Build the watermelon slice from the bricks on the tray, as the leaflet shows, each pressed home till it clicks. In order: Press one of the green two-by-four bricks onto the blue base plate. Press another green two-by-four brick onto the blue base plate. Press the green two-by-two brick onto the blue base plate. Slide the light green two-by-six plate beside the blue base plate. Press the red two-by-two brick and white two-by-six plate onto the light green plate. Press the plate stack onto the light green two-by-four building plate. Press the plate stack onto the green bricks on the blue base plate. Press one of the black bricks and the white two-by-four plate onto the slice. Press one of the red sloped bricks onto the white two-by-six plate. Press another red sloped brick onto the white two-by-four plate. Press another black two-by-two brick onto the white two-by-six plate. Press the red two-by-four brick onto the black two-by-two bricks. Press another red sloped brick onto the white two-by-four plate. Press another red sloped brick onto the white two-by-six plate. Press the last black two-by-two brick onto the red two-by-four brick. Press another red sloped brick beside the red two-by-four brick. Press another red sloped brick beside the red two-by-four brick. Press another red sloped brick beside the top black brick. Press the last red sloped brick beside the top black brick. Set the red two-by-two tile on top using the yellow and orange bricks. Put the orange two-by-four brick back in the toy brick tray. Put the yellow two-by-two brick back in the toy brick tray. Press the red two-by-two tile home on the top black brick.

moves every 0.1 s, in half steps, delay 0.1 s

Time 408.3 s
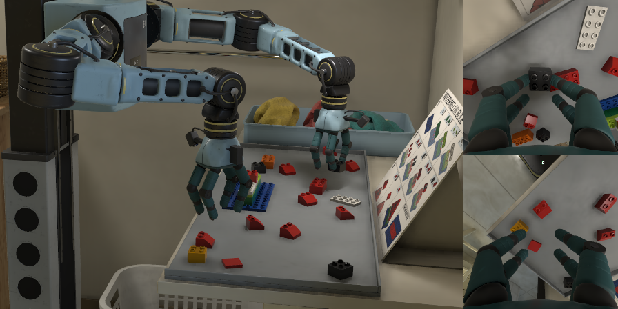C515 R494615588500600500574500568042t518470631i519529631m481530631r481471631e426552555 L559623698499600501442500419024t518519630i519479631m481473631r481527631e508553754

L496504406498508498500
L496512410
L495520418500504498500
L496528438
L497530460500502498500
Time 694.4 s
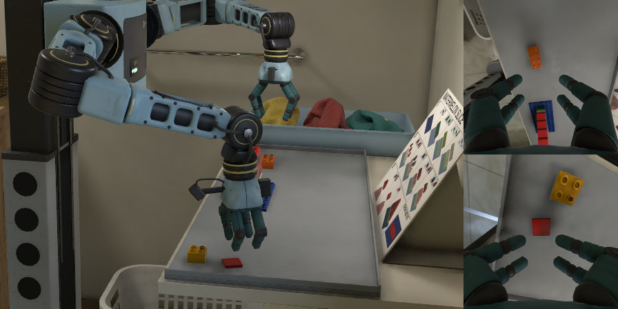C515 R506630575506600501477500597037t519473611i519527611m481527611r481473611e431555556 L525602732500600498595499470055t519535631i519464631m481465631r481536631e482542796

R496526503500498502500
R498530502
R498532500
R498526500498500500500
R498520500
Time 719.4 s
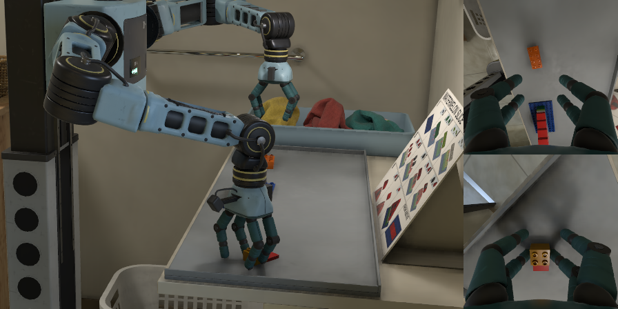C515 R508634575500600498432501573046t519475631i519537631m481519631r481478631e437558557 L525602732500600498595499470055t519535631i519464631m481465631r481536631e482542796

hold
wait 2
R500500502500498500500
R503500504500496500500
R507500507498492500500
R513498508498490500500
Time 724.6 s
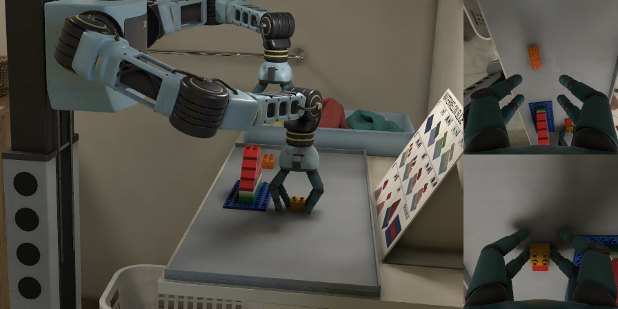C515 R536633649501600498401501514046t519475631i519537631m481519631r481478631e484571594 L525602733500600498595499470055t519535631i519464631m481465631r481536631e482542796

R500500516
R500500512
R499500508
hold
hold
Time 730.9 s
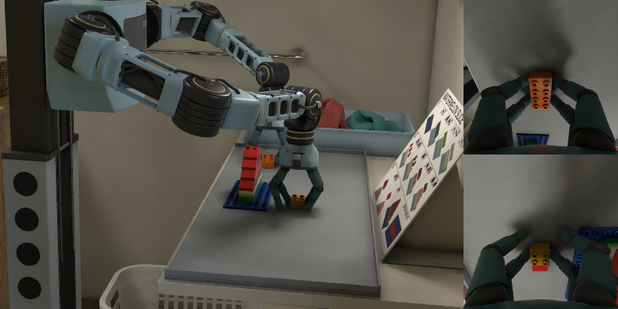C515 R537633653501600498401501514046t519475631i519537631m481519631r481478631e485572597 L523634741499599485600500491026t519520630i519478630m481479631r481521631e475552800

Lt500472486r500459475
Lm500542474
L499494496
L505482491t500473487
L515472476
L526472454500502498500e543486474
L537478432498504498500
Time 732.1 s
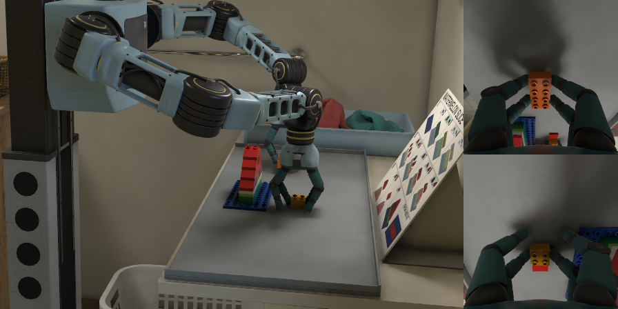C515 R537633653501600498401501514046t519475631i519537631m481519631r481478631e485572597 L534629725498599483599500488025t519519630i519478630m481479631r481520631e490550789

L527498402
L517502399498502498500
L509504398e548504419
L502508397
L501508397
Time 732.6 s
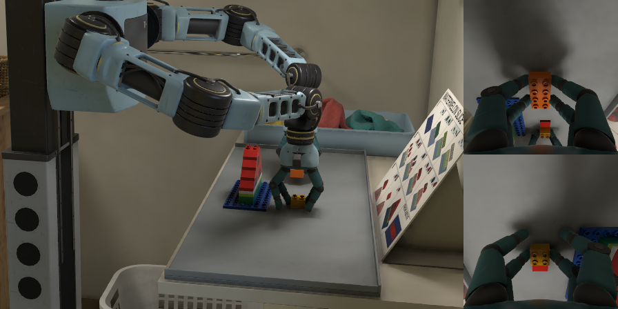C515 R537633653501600498401501514046t519475631i519537631m481519631r481478631e485572596 L540630704498598482599500485025t519519630i519478630m481479631r481520631e501552774

L496510396
L494512406
L492512422
L493508448
L494504473
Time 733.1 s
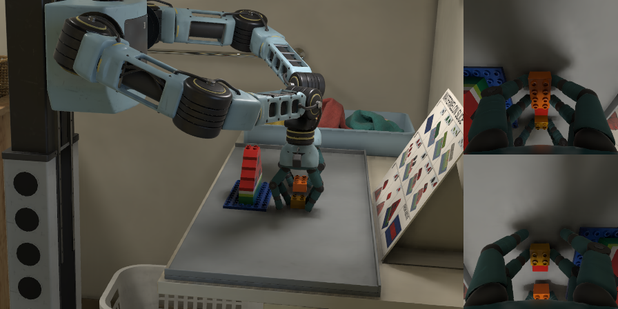C515 R537633652501600498401501514046t519475631i519537631m481519631r481478631e485572596 L540632684498598482599499485025t519519630i519478630m481479631r481520631e508554758

hold
hold
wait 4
L498500502
hold
hold
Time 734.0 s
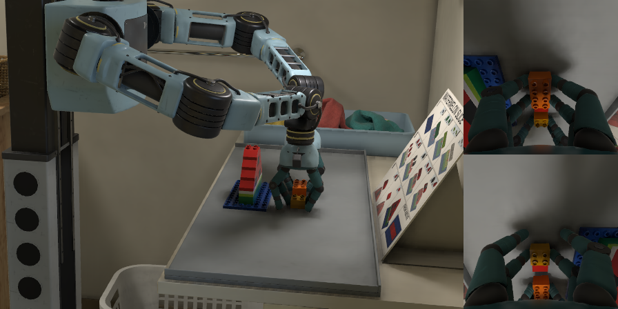C515 R537633652501600498401501514046t519475631i519537631m481519631r481478631e485572596 L540633681498598482599499485025t519519630i519478630m481479631r481520631e508554755

hold
L498500498
L497502496
L497504494
R498500500 L499504492
L499504492
L499502492
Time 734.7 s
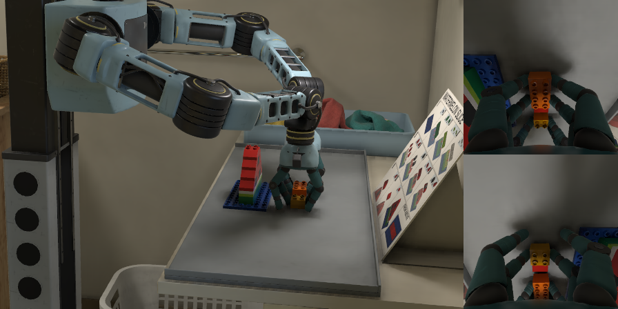C515 R537633652501600498401501514046t519475631i519537631m481519631r481478631e485572596 L540634680498598482599499485025t519519630i519478630m481479631r481520631e508555754

L497502492
L497500494r500459474
L497500494
R498500500
L497498496
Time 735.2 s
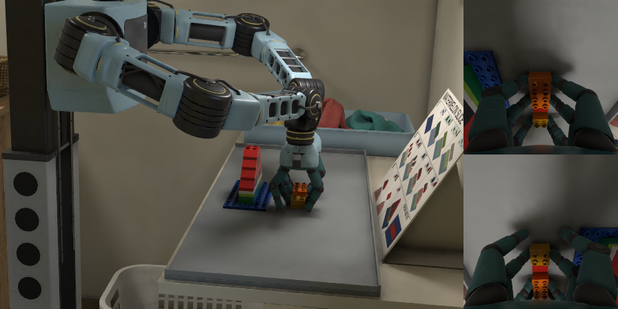C515 R537634652501600498401501514046t519475631i519537631m481519631r481478631e485572596 L540634679498598482599499485025t519519630i519478630m481479631r481520631e508555753

L497498496
hold
hold
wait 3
R498498502
hold
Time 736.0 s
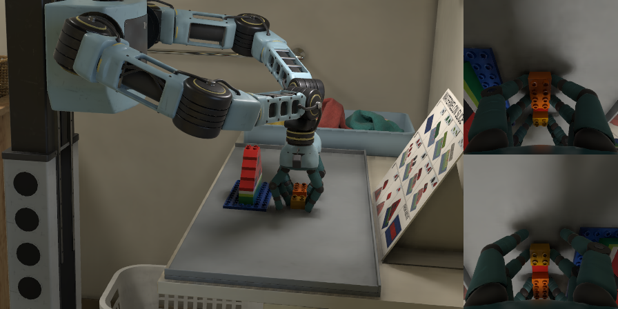C515 R537634652501600498401501514046t519475631i519537631m481519631r481478631e485572597 L540634678498598482599499485025t519519630i519478630m481479631r481520631e509555752

L498500498
R498498502
hold
R498500502
hold
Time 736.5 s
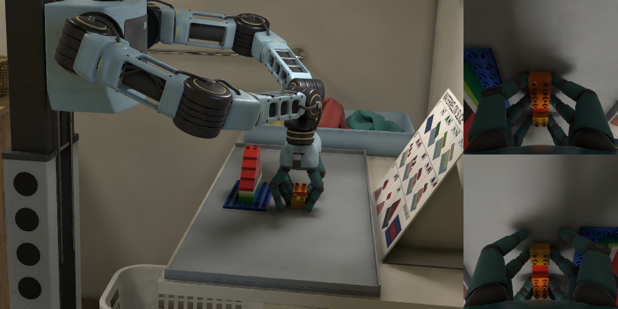C515 R537634653501600498401501514046t519475631i519537631m481519631r481478631e485572597 L540634678498598482599499485025t519519630i519478630m481479631r481520631e509555752

hold
hold
R498498502 L498498498
R498496502 L498496498t500474488i500540476m500542475r500459473
R498492502 L498494498
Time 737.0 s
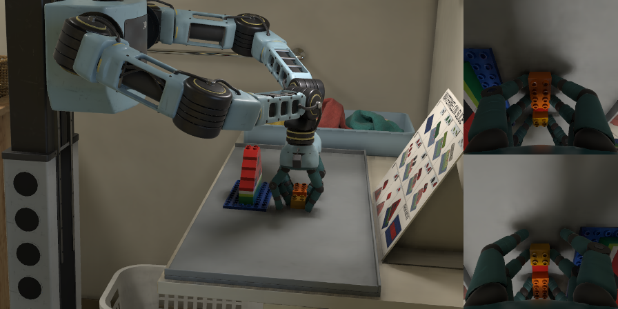C515 R537634653501600498401501514046t519475631i519537631m481519631r481478631e485572597 L540634678498598482599499485025t519519630i519478630m481479631r481520631e509555752

R498490502 L496490499
R498486500 L496486499
R498486500 L498484498
R498486500 L498486498
R498488500 L498486498
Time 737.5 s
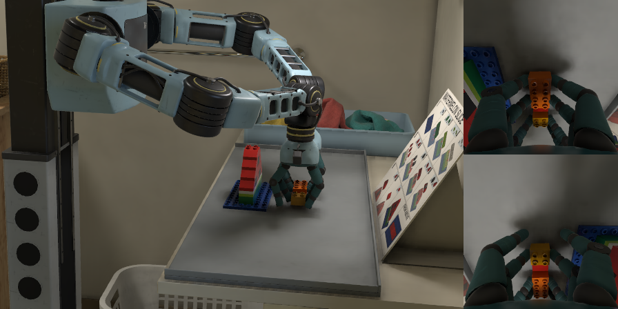C515 R537632653501600498401501513046t519475631i519537631m481519631r481478631e485571596 L540632678499598482599499485025t519519630i519478630m481479631r481520630e509555753

R496490501
R496492501 L498492498
L498494498
hold
R498498502
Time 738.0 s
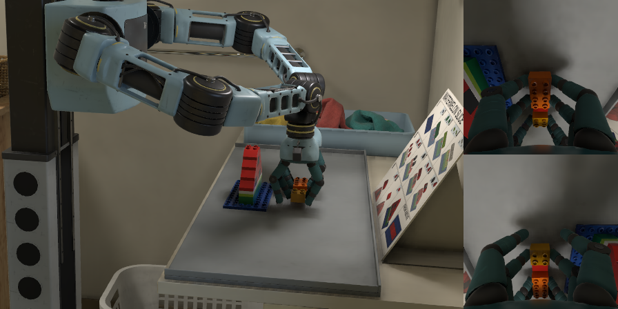C515 R537630653501600498401501514046t519475631i519537631m481519631r481478631e485571596 L540631678498598482599499485025t519519630i519478630m481479631r481520630e509554753

hold
hold
R498490502e502490500 L498490500
R496482503502500500500 L498480500
R496472503 L496470501
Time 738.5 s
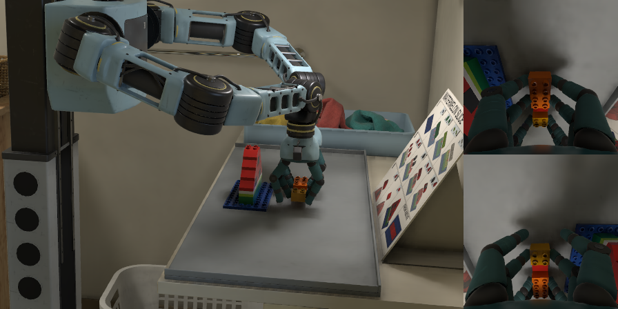C515 R537629653501600498401501514046t519475631i519537631m481519631r481478631e485570596 L540630678498598482599499485025t519519630i519478630m481479631r481520630e509554753

R497464504504500499500 L496464501500502500500
R499458504 L498458502
R499456504504500499500 L498454502
R499456504 L498454502
R499458504504500499500 L496456503
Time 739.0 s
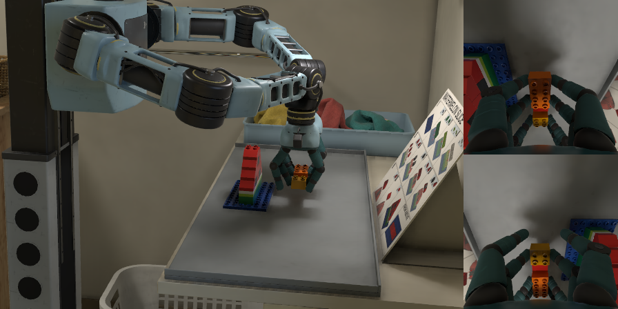C515 R537622653501600500401501514046t519475631i519537631m481519631r481478631e486567595 L540622678498598482599499484025t519519630i519478630m481479631r481520630e508550754

R499462504 L498462502
R499468504 L498468502
R499478504
R498488502 L498488500
hold
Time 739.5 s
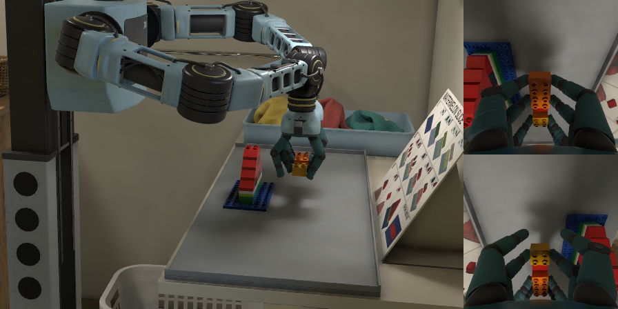C515 R537615654501600502401501514046t519475631i519537631m481519631r481478631e486565594 L540616679498598482599499484025t519519630i519478630m481479631r481520630e508547756

hold
hold
R498492502 L496492501
R496484503 L494484501
R494474503502500500500 L494474501
R495468505 L494468503
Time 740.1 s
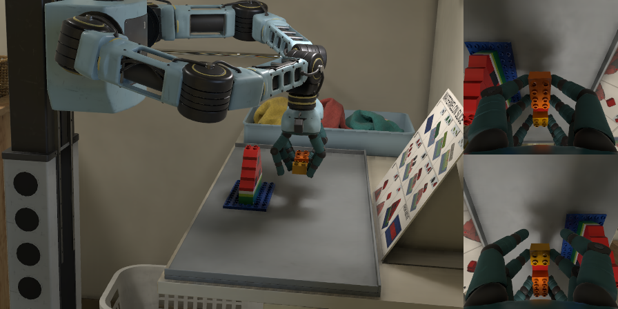C515 R537614654501600502401501514046t519475631i519537631m481519631r481478631e486564594 L540614679498598482599499484025t519519630i519478630m481479631r481520630e508546756

R495462505502502500500 L494462503
R493458505 L492460503
R489456506 L488458504
R483458508 L482458504500502500500
R473460510 L475460507
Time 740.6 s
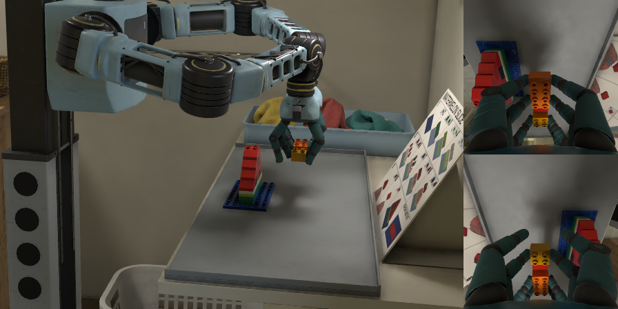C515 R536607655502600502401501514046t519475631i519537631m481519631r481478631e486561594 L539607680498598482599499484025t519519630i519478630m481479631r481520630e507543758

R463464513502502500500 L465464509e492478517
R455472514 L457472510
R449480515e494494489 L451480511
R448490515 L447488513
R446496515 L445494511500502502500
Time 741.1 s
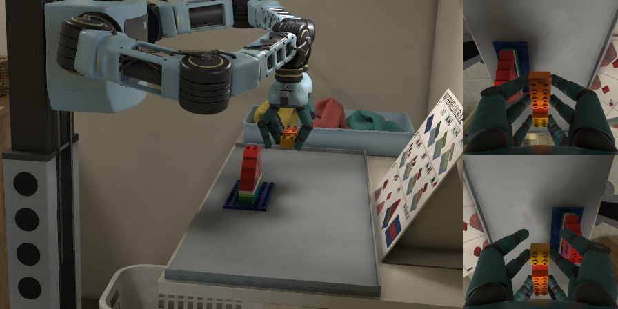C515 R529600657502600503401502515046t519475631i519537631m481519631r481478631e486560592 L532600682499598482599498484025t519519630i519478630m481479631r481520630e506539762

R446500515 L445498511
R448500515 L447500511
R451500514 L451500511
R453502512502502502500 L453502510
R455502512 L457502508t499475489r501459472
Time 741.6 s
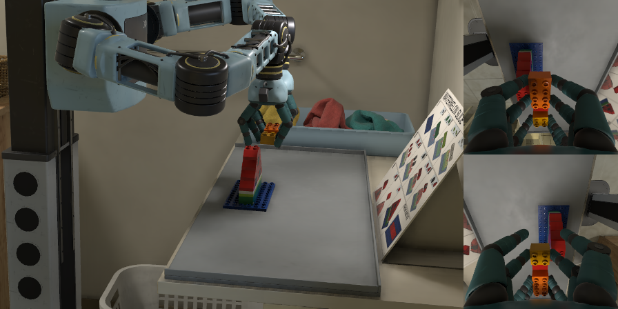C515 R518600659502600503401502515046t519475631i519537631m481519631r481478631e484560590 L521600684498598482599499483025t519519630i519478630m481479631r481520630e504538767

R459502509 L458502506
R465502507 L464502505
R471502506 L470502504
L480500503
R488500504 L488500500
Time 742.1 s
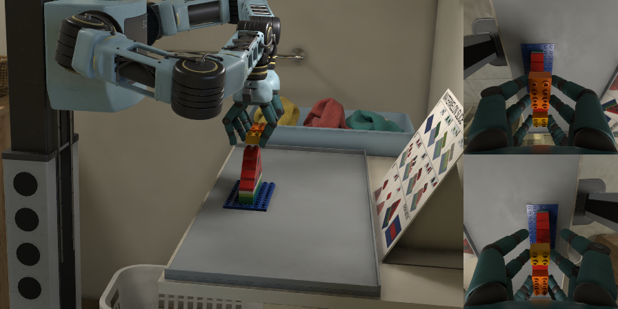C515 R511600661502600504401501516046t519475631i519537631m481519631r481478631e483562588 L514600686498598482598499483025t518519630i519478630m481479631r481520630e502538770

hold
L496500499
hold
hold
R498502502 L498502498
R498504502502500498500 L498504500
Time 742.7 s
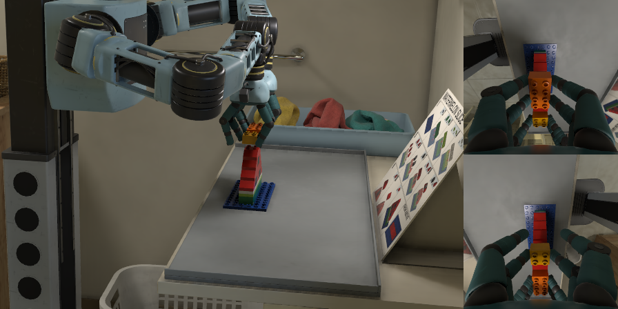C515 R509600661501600504401501516046t519475631i519537631m481519631r481478631e483562588 L513601686498598483598499483025t518519630i519478630m481479631r481520630e502538770

R498508500 L496506501
R498510500 L496508501
R498510500502500500500 L496510499
R498510502504500499500 L496510499
R498508502 L496508499
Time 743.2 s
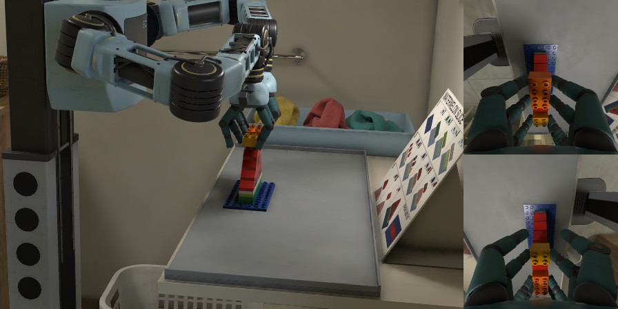C515 R509602661502600505401501516046t519475631i519537631m481519631r481478631e483563588 L513602686498598483599499483025t518519630i519478630m481479631r481520630e502538770

R496508503 L496506501
L496504499
hold
R498500500
hold
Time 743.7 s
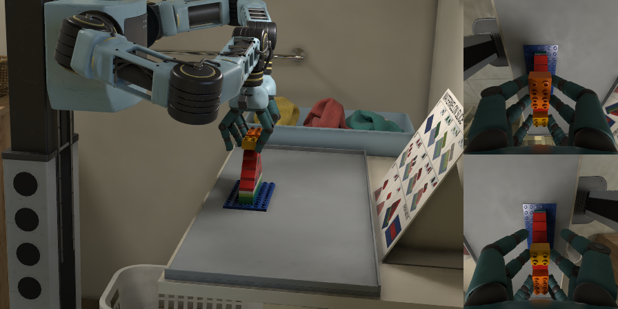C515 R509604661502600506401501516046t519475631i519537631m481519631r481478631e482564587 L512603686498598483599499483025t518519630i519478630m481479631r481520630e502539770

hold
L498500498
R498502502502498500500 L498502500
hold
R498502500 L498502500
R498502500 L498504498
R498502500
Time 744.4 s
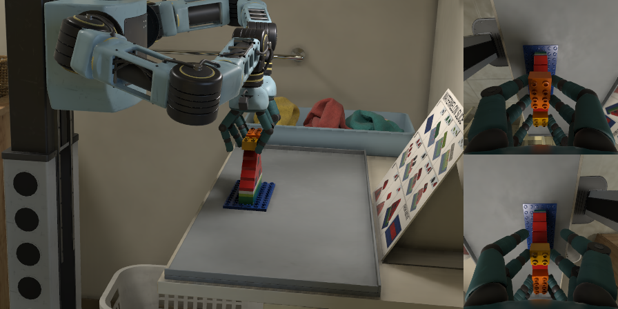C515 R509604661502600507401501515046t519475631i519537631m481519631r481478631e482564587 L512604686498598482598499483025t518519630i519478630m481479631r481519630e502539770

R498504500
L496502499
hold
hold
hold
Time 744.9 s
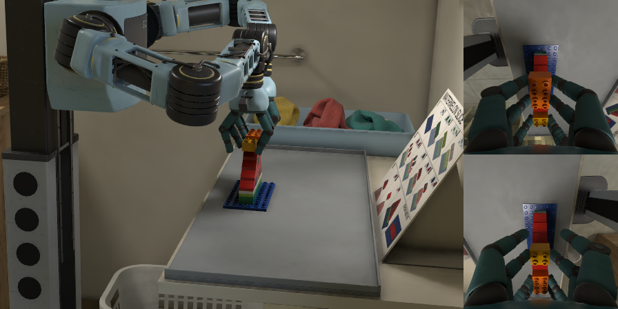C515 R509605661502600507401501515046t519475631i519537631m481519631r481478631e482564587 L512604686498598482599499483025t518519630i519478630m481479631r481520630e502539770

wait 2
L498500500
R498500500
R498500498 L498500502
R497500496 L499500504
R497500494 L499500506
R497500492 L499500508
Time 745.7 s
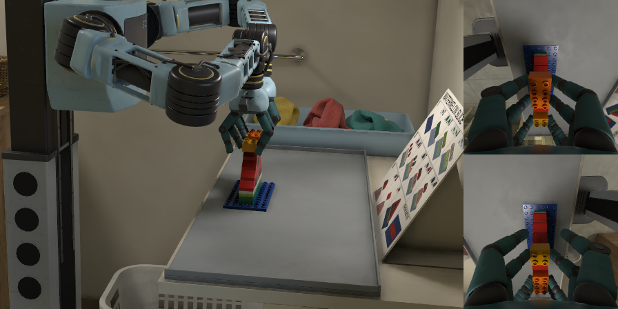C515 R509605661502600507401501515046t519475631i519537631m481519631r481478631e481564586 L512605687498598482598499483025t518519630i519478630m481479631r481519630e502539771

R494498489 L499498508
R494496483 L499494508
R492496471 L499490506
R493496459 L499486504
R489496451 L498484502
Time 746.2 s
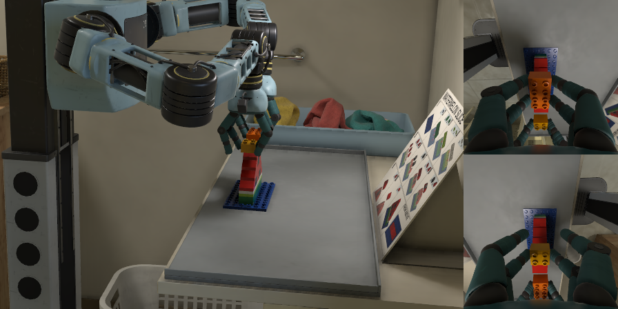C515 R509604657502600507401501515046t519475631i519537631m481519631r481478631e480564584 L513604688498598482598499483025t518519630i519478630m481479631r481519630e502539772

R489496445 L498484498t501475490
R489498447 L497486496
R492498453 L497490494
R493498465 L497492496
R495500474 L497496496
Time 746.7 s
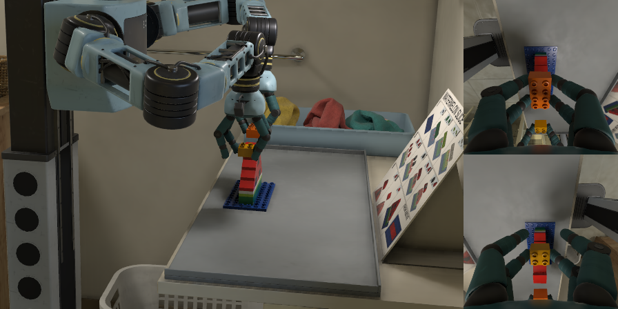C515 R507604646502600507401501515046t519475631i519537631m481519631r481478631e472563575 L513601688498598482598499483025t519519630i519478630m481479631r481520630e501538772

R496500486
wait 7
R498500502
hold
hold
hold
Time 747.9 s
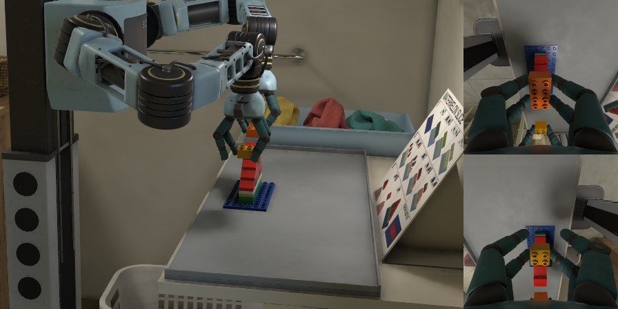C515 R507604644502600507401501515046t519475631i519537631m481519631r481478631e470563573 L512601687498598482598499483025t519519630i519478630m481479631r481520630e502538772

R498498500 L497498492
L496500482
L494500469502500500500
L492500457504500499500
L491500451504500499500e519488443
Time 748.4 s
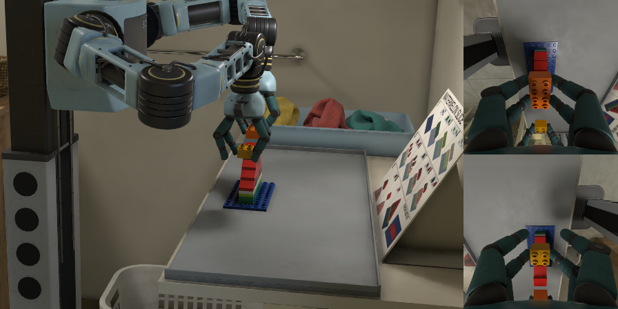C515 R507604644502600507401501515046t519475631i519537631m481519631r481478631e470563573 L512601684497599483598500483025t519519630i519478630m481479631r481520630e503538769

Re500494498 L489500449504500499500
L490502457
L492504467
L495506480500500500500
L497506492
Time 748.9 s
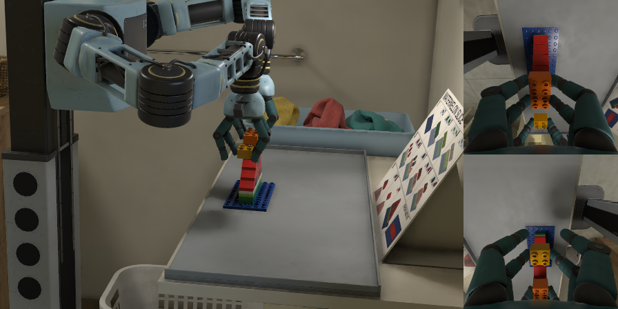C515 R507604644502600507401501515046t519475631i519537631m481519631r481478631e470562573 L511602675497599486598500483025t519519630i519478630m481479631r481520630e506536758

L498506498
L498506500
L498506502
L498506502
hold
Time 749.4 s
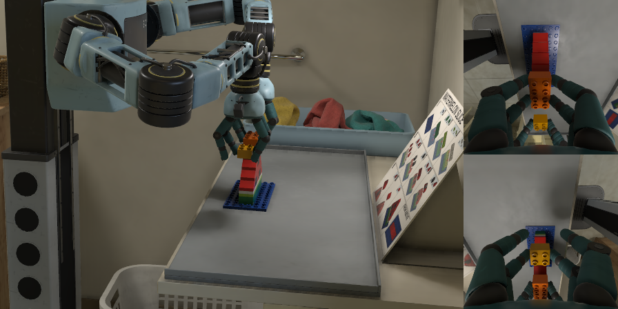C515 R507604644502600507401501515046t519475631i519537631m481519631r481478631e470562573 L511603674497599486598500483025t519519630i519478630m481479631r481520630e507536757

hold
L498504502
L498506502
L498508502
L498510502
L498512502
L498514502
L498514502
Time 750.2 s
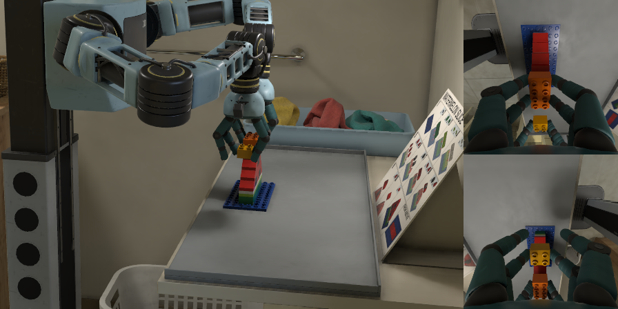C515 R507604644502600507401501515046t519475631i519537631m481519631r481478631e470562573 L511604674497599485598500483025t519519630i519478630m481479631r481519630e507537757

hold
L498512502
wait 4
L498514502
L498516502
L498518502
L498520502t500473486m500542474r500460476
hold
hold
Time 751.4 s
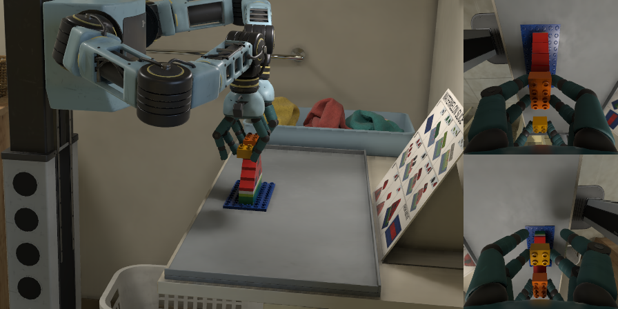C515 R506604644502600507401501515046t519475631i519537631m481519631r481478631e470562573 L511604674498599485598500483025t519519630i519478630m481479631r481519630e507537757

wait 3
L498516502
L498510502
L498504502
L498498502
L498492502
L499484504
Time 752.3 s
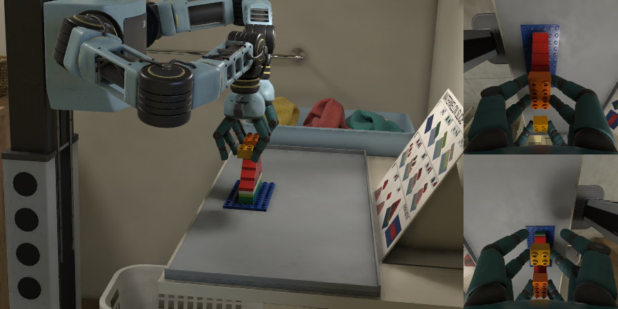C515 R507604644502600507401501515046t519475631i519537631m481519631r481478631e470562573 L511604674497599485598500482025t519519630i519478630m481479631r481519630e507537757

L500478514
L500478530
L505484556
L511490581
L515496597
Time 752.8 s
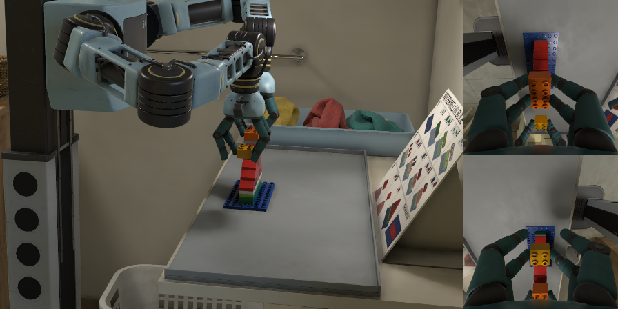C515 R507604644502600507401501515046t519475631i519537631m481519631r481478631e470562573 L512600680498599485598500483025t519519630i519478630m481479631r481520630e505536762

L516502603
L514512603
L513520601502498500500
L515532599
L517542595502496500500
